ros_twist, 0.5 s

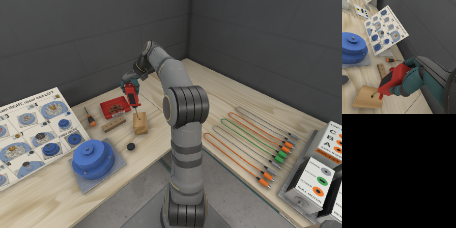R 527 -124 256, -2 9 -100, 83 56 4, 36, tips 7 13 104, 19 60 105, 6 64 106. Base. Camera 0 104 670, 52 -47 -71, -67 -75 0

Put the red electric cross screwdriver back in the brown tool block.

twist: {linear: {x: -0.001, y: -0.007, z: -0.003}, angular: {x: 0.00, y: 0.00, z: 0.09}}
gripper: {position: 0.022}
thumb: {thumb_x: 0.000, thumb_y: 0.000, thumb_z: 0.000}
index: {index_x: 0.000, index_y: 0.000, index_z: 0.000}
middle: {middle_x: 0.000, middle_y: 0.000, middle_z: 0.000}
cmd_vel: {linear: {x: 0.000, y: 0.000}, angular: {z: 0.000}}
